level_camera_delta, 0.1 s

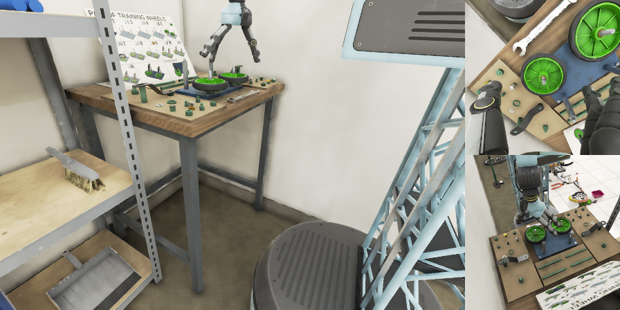R 12 87 949, 0 100 0, -96 0 -26, 152, tips 0 -93 176, 30 123 158, 0 91 178, -30 124 158. Base. Camera 1012, 2 49 87, 100 -3 0

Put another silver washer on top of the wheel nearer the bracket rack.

R502497501500503500500t500504500i500501499m500496500r500501499
